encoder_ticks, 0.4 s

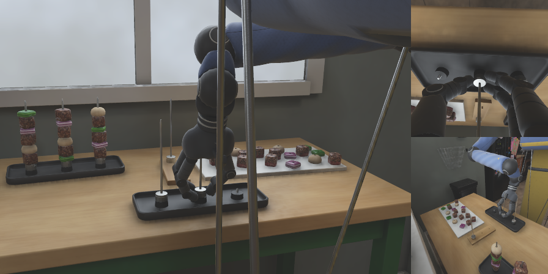R joints 50 25 -87 105 -80 -61 81, 619 -16 40, 37 -4 -93, 12 99 1, 21, tips 0 -24 176, 15 20 177, -15 19 177. Torso joints 944. Camera -246 346 414, 89 -38 -26, -39 -92 2
2615,2331,1061,3244,1136,1359,2965,21,0,-24,176,15,20,177,-15,19,177,944

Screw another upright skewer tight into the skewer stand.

2643,2402,1012,3282,1367,1428,2554,34,0,-30,176,15,27,178,-15,27,177,945
